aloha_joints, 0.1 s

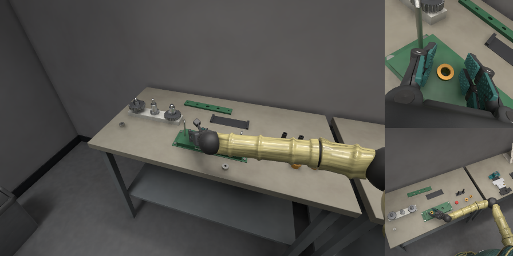R joints 85 12 77 103 24 55 82, 754 292 57, 67 50 -54, 60 -80 0, 51. Torso joints 650. Base. Head 24 40. Camera 128 35 658, 70 32 -64, 41 -91 0
[1.480, 0.205, 1.344, 1.793, 0.411, 0.952, 1.426, 0.46, 0.650, 0.000, 0.000, 0.000, 0.424, 0.695]

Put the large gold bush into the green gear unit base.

[1.517, 0.227, 1.358, 1.825, 0.456, 0.975, 1.421, 0.57, 0.650, 0.000, 0.000, 0.000, 0.424, 0.695]
